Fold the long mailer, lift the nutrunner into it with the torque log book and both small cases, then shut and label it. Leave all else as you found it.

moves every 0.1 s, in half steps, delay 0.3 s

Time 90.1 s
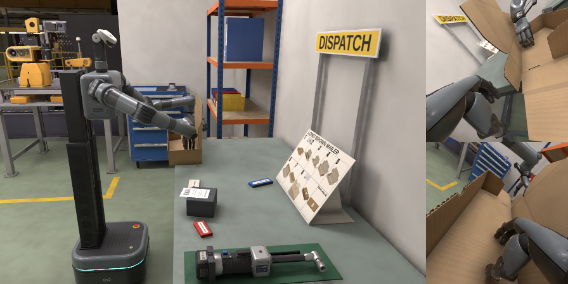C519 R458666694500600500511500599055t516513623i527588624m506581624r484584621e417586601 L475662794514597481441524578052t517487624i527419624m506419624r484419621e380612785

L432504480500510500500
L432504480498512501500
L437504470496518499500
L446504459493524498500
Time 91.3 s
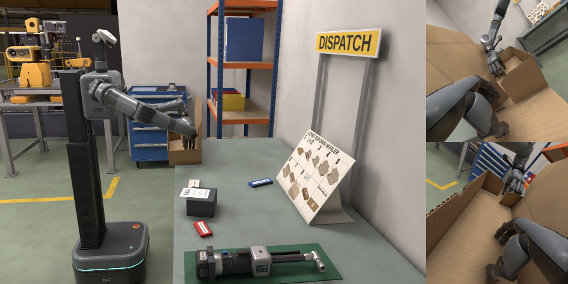C519 R458666694500600500511500599055t516513623i527588624m506581624r484584621e417586601 L451660762512594468471534589052t517487624i527419624m506419624r485421621e357627780

L499498547496502501500r500498499
L490496585
L487494606496502499500
L486492610496504499500
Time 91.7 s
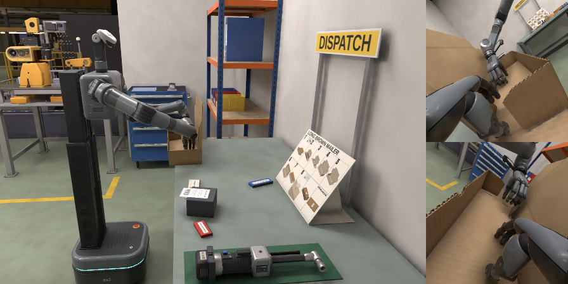C519 R458666694500600500511500599055t516513623i527588624m506582624r484584621e417586601 L453659751513592463473539588052t517487624i527419624m506419624r484419621e358628776

L492494585
L501500540r500501501
hold
hold
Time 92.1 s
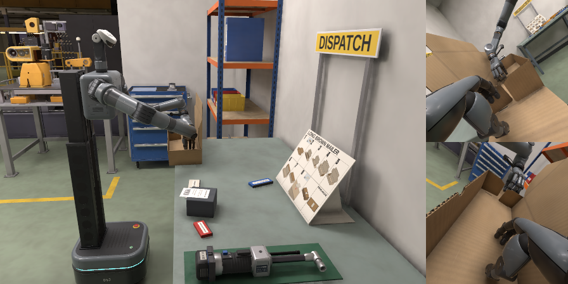C519 R458666694500600500511500599055t516513623i527588624m506582624r484584621e417586601 L449657772513591460475542587052t517487624i527419624m506419624r484418620e359624784

hold
hold
L508504499
L510506499
